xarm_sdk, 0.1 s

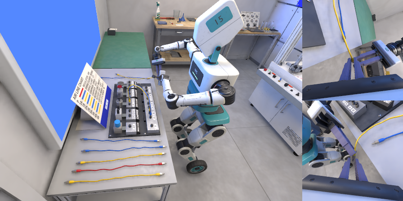R 303 -406 17, -6 61 -79, 72 -52 -46, 18. L 323 -374 28, 3 -87 -49, -8 -49 87, 11. Base. Camera 587 862 816, -13 -75 -65, -99 12 6
right.set_servo_cartesian([302.8, -406.4, 16.9, -150.0, -24.1, 41.2])
right.set_gripper_position(119)
left.set_servo_cartesian([323.2, -374.4, 28.4, 119.3, -5.0, -0.7])
left.set_gripper_position(75)
base.move(0.0, 0.0, 0.0)

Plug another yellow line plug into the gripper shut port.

right.set_servo_cartesian([302.7, -406.7, 17.2, -149.9, -24.2, 41.2])
right.set_gripper_position(153)
left.set_servo_cartesian([323.0, -374.8, 28.8, 119.2, -5.0, -0.6])
left.set_gripper_position(0)
